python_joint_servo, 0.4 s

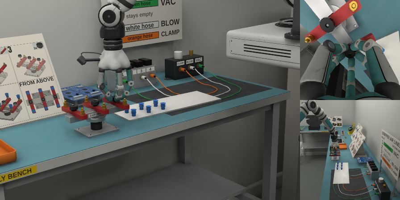R joints -41 44 98 1 38 132, 477 372 979, 0 1 -100, -2 -100 -1, 24, tips 0 -20 147, 18 -9 146, 13 16 146, -9 18 146, -18 -6 146. Torso joints 833. Camera -722 1301 1399, 72 -64 -28, -67 -74 -3
arm.servo_j([-0.723, 0.771, 1.704, 0.014, 0.661, 2.306])
arm.gripper.move(0.024)
arm.move_thumb(0.000, -0.020, 0.147)
arm.move_index(0.018, -0.009, 0.146)
arm.move_middle(0.013, 0.016, 0.146)
arm.move_ring(-0.009, 0.018, 0.146)
arm.move_little(-0.018, -0.006, 0.146)
torso.move(0.833)

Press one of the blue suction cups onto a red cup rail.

arm.servo_j([-0.709, 0.711, 1.717, 0.013, 0.711, 2.258])
arm.gripper.move(0.027)
arm.move_thumb(0.000, -0.022, 0.146)
arm.move_index(0.020, -0.008, 0.146)
arm.move_ring(-0.012, 0.019, 0.146)
arm.move_little(-0.020, -0.007, 0.146)
